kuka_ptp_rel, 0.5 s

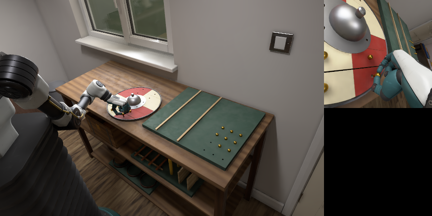R joints 24 -3 55 -43 -88 82, 463 -315 28, -23 -7 -97, 17 -98 3, 2, tips 18 33 107, 18 58 108, 6 44 66, -10 42 58, -21 41 53. Torso joints 460. Base. Camera -532 -626 814, 79 7 -60, 0 -99 -11

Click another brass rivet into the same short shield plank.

PTP_REL {A1 0.86, A2 0.13, A3 -4.23, A4 0.00, A5 2.48, A6 2.28}
GRIP(0.0)
